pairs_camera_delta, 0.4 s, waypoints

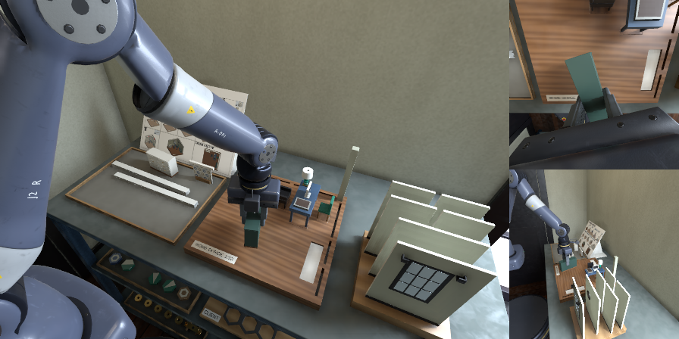R -2 122 659, -1 76 65, 99 10 -9, 34. Base. Camera 660, 1 -76 -65

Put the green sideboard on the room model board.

position x=+130 y=+37 z=-39 rotation rx=+0.0 ry=+11.3 rz=+9.1 grip=-6 | base forward=+0 left=+0 turn_left=+0.0
